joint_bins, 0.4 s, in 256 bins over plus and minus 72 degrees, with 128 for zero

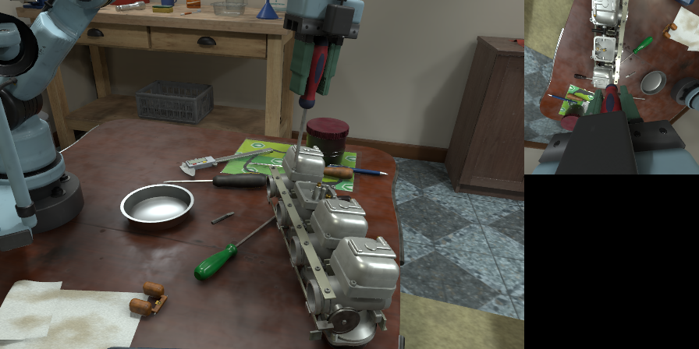R joints 35 43 71 -3 96 60, 392 -283 262, -12 2 -99, -99 9 12, 31. Camera 26 -741 424, 47 74 -48, 85 -52 3

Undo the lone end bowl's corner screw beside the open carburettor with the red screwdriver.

127 128 128 127 128 40 60
